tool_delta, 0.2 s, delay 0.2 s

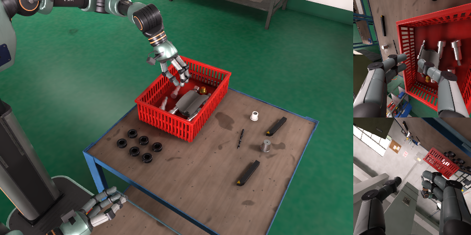R -155 680 365, 74 0 67, -53 62 58, 45, tips 0 -31 146, 12 30 147, -12 31 147. L 9 641 788, 44 83 -34, -65 56 51, 23, tips 0 21 145, 12 -19 146, -12 -19 146. Camera 1788, 0 72 69, 100 0 0

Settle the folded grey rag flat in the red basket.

R500500500500500500501t500500500i500501500m500500500 L588500496511494493501t500500500i500499500m500500500
